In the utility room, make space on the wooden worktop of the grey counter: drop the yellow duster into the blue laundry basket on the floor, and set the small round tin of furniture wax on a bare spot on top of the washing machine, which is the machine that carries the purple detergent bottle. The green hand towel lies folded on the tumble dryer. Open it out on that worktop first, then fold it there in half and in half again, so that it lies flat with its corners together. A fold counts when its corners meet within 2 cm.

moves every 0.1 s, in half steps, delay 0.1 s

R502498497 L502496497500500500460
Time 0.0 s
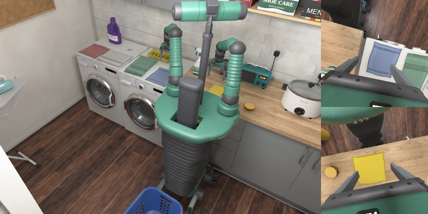C541 R616775658500600500415500552110e621674587 L524777727500600500415500552110e533681654

R516504486503498499500 L525502483
R538512472507494497500 L563510463
R555516461509492496500 L591512448
R562518456509492496500 L598512441
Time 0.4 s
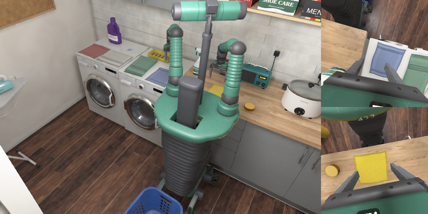C541 R621777655501600503413500549110e621673584 L532779723500600499415500552070e535679652

R562518456508492498500 L597514442500502500500
R557518460509492496500 L595516446
R556518462509492496500 L594518447
R557518460508492495500 L594518447
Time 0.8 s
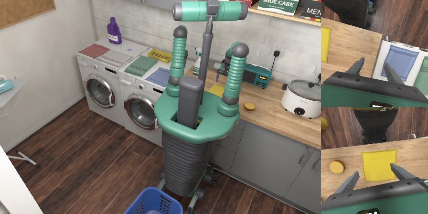C541 R634781647503599510410498544110e621671576 L553783711499600500415500553070e540676645

R557518460508492495500 L594516447
R557520460509492496500 L595516446501502498500
R557520460509492496500 L595516446
R559518459508492495500 L595516446
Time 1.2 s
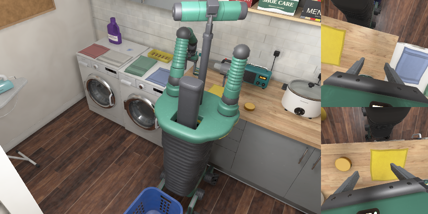C541 R646786639504599517408498538110e621670571 L573787700500600500415499553070e545675641

R559518459508492495500 L594516447
R557518460509492496500 L593518445498502499500
R556518462510492495500 L592516446
R557518460509492494500 L594516447
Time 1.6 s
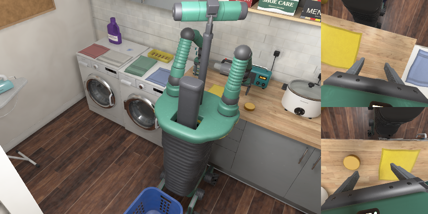C541 R659790631505597523405497532110e623670568 L593791689499600500416500554070e552676641

R556518459508492495500 L594516447
R557518460508492495500 L595518446501502498500
R557520460508492495500 L594516447
R556520459508492495500 L594516447
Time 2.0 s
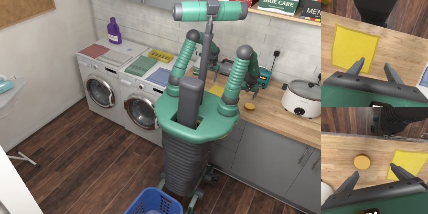C541 R671795623507595530404498527110e626670569 L614795678500600500416499555070e561680641

R555518461508490495500 L592516446
R556518462508490495500 L592516446
R541512471508494495500 L567512459
R517504487 L530504481
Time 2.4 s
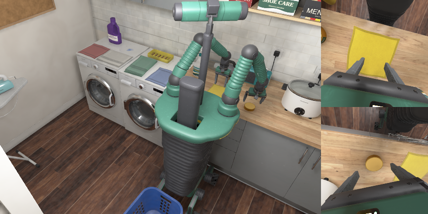C541 R683799615507593536402499521110e634672574 L633799667499600500416499555070e573685641

L502498497499502497500
hold
hold
L497496501500500500500
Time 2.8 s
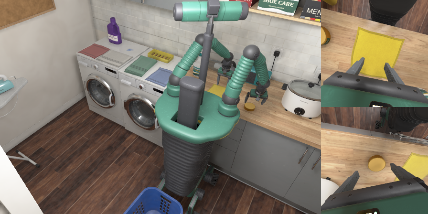C541 R684800614508593537402500521110e636672574 L635800666500600500417500555070e575687641

hold
R497496498 L498498499
R497494498
R496494500500498500500
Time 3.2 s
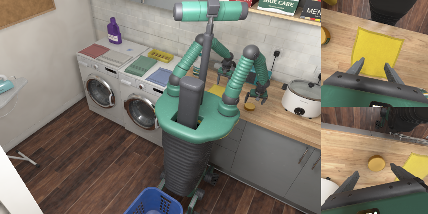C541 R684800614508593537402500521110e636672574 L636800666500600500417500555070e576687641

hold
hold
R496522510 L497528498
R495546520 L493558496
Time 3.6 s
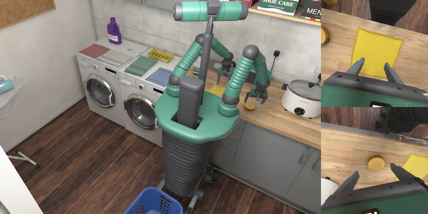C541 R684800614507593537402500520110e636672574 L636800666500600500417500555070e576687641

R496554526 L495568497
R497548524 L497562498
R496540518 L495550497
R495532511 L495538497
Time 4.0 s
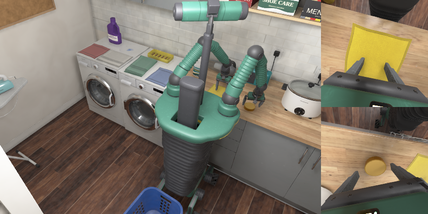C541 R684812619507593537402500520110e646677581 L635815665500600500417500555070e581692644

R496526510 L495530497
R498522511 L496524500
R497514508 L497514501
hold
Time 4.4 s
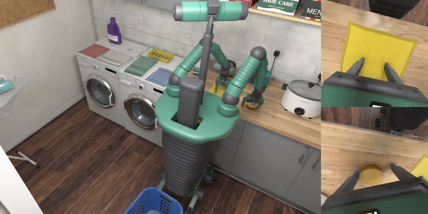C541 R684817621508593537402500520110e652681585 L634820665500600500417500555070e584695645

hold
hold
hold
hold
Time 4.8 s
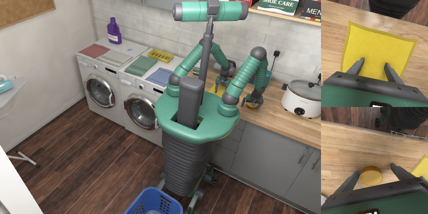C541 R684818621508593537402500520110e653681586 L634820665500600500417500555070e584696645

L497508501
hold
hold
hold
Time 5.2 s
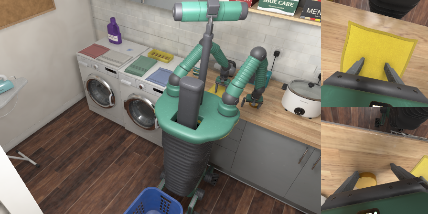C541 R684818622507593537402500520110e653681586 L634820665500600500417500555070e584696645

R503470495
R509448494
R523460512
R537488535
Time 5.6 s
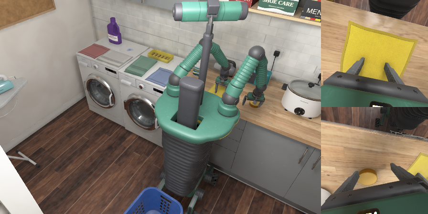C541 R685811621508593537402500520110e649678583 L634820665500600500417500555070e584696645

R533510537
R521522527
R507528519
R502528513
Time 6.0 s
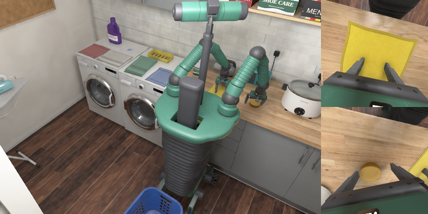C541 R691814627507593537402500520110e652681587 L634820665500600500417500555070e584696645

R500518507
hold
hold
hold
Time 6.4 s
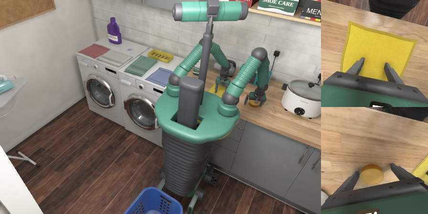C541 R692818629507593537402500520110e656684589 L635820665500600500417500555070e584696645

R497500501 L497506501
R498506503500500500478 L497506501500500500490
R500504504 L497506501500500500490
R498502503 L497506501500500500490
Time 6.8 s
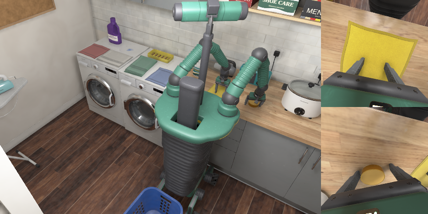C541 R692819629507593537402500520094e657685589 L635820665500600500417500555064e584696645

L497506501500500500496
R497498501
hold
hold
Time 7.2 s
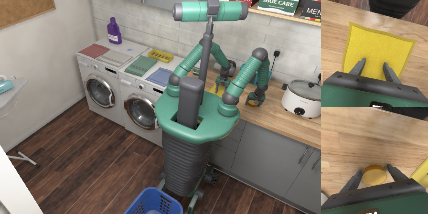C541 R692819629507593537402500520088e657685589 L635820665500600500417500555057e584696645

L496506500500500500497
R498498499500500500478 L496506500500500500490
L496506500500500500490
R497498501 L497506501500500500495
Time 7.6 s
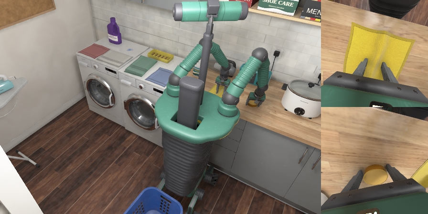C541 R692819629507593537402500520077e657685589 L635820665500600500417500555045e584696645

hold
R497498501500500500490 L497506501500500500490
R497498501500500500490 L497506501500500500490
L496506500500500500494
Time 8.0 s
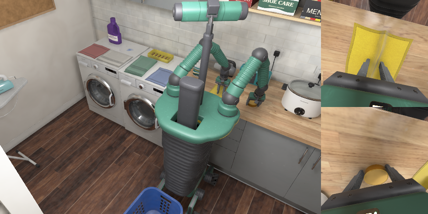C541 R692819629507593537402500520076e657685589 L635820665500600500417500555034e584696645

hold
L496506500500500500490
L496506500500500500490
L496508500500500500495
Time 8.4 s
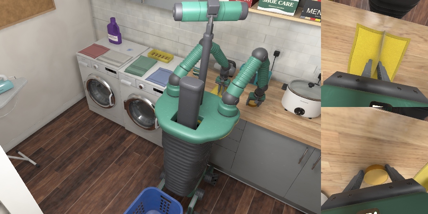C541 R692819629507593537402500520076e657685589 L635820665500600500417500555019e584696645

hold
L498508499500500500493
L498508499500500500493
hold
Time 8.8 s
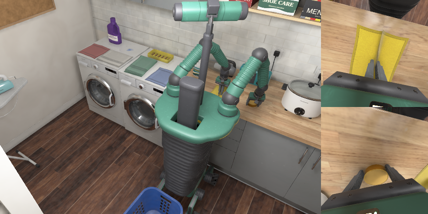C541 R692819629507593537402500520076e657685589 L635820665500600500417500555007e584696645

hold
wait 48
R498474499 L496478500
R498448499 L494448501
R489436503500502500500 L485426505500500500495
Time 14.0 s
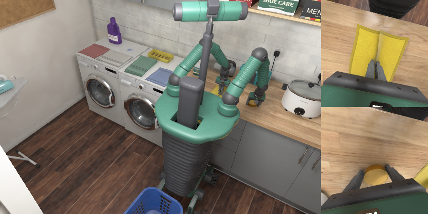C541 R692818629507593537402500520076e655684589 L634819665500600500417500555005e583695645

R479436508500504500500 L470424510
R468442518500510500500 L451430522500498500500
R464454525500512500500 L447442528
R477474519 L465468518
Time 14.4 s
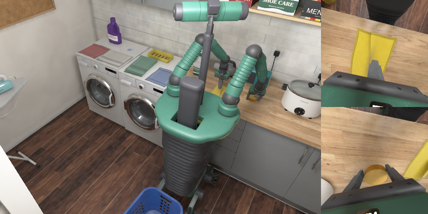C541 R688805631508593536403500523076e643677585 L629804668500600501416500555000e574686642

hold
R501498498
hold
hold
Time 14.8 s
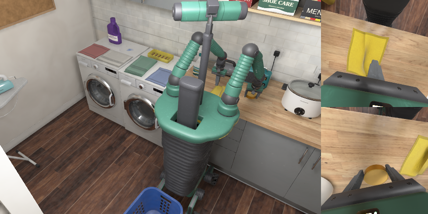C541 R686802634510593536404500526076e640676584 L625801671500600500416500555000e570684641

hold
hold
L506504494500500500540
L516512486500500500540
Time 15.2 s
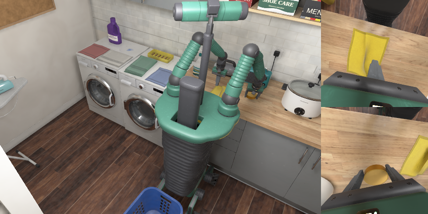C541 R686802633509593536404500526076e640676584 L625801670500600500416500555000e570684641

L519516484500500500540
L521516485500500500540
L519514484499502497540
L518516486499500497535
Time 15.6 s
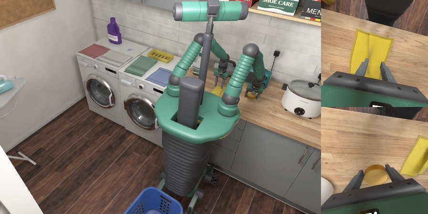C541 R686802633509593536404500526076e640676584 L630804667499600500416499555049e574686642

L516522486
L514530490500500500500
L506542494
L502552497
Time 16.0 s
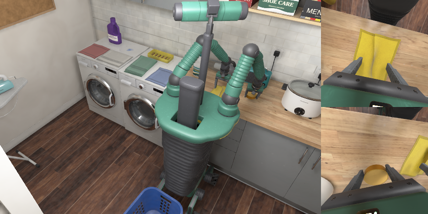C541 R686802633509593536404500526076e640676584 L634809665500600500416500555084e579690642

L498550499
L497540501
L496520500
L497504498
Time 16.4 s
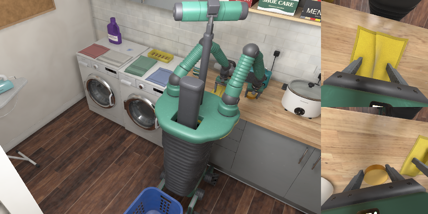C541 R686802633509593536404500526076e640676584 L634820665500600500416500555084e584695645

hold
L497504498500500500490
L497504498500500500490
L497504498500500500490
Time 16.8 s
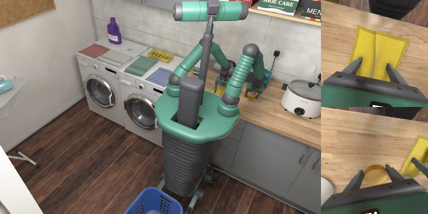C541 R686802633509593536404500526076e640676584 L634820665500600500416500555084e584695644

L496504500500500500493
hold
hold
L496504500500500500490
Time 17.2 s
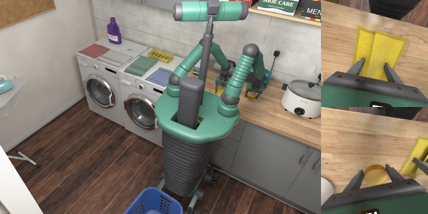C541 R686802633509593536404500526076e640676584 L634820664500600500416500555067e584695644

L496504500500500500490
L497506498500500500493
hold
L496506500498500499493
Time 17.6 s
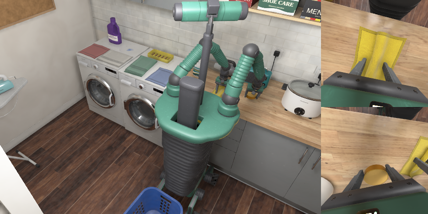C541 R686802633509593536404500526076e640676584 L634820664500600501416500555057e584695644

hold
L496506500500500500490
L496506500500500500490
L497506498500500500492
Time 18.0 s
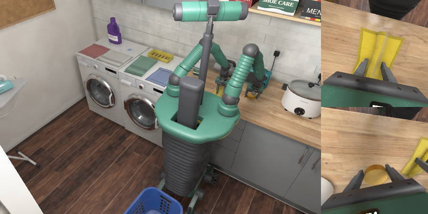C541 R686802633509593536404500526076e640676584 L634820665500600500416500555042e584695644

hold
L498506499498500499490
L497506498498500499490
L497508498500500500490
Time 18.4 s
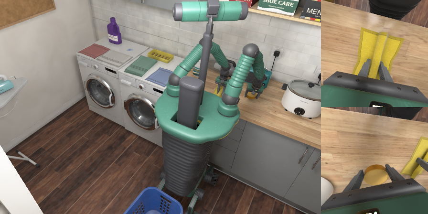C541 R686802633509593536404500526076e640676584 L634820664500600500417500555028e584695645

hold
L498508499500500500490
L498508499498500499490
L497508498498500499491
